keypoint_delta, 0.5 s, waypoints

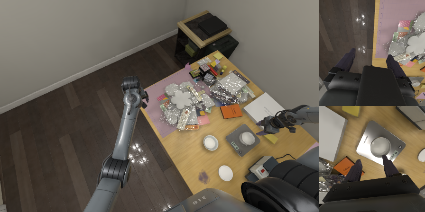R 669 827 178, -2 100 -5, -30 -6 -95, 60. L -124 686 307, 0 100 0, 91 0 40, 94. Base. Camera 992, 0 92 39, 100 0 0

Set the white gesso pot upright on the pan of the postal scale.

R500480498498499501498499501 L500499500 B500500500
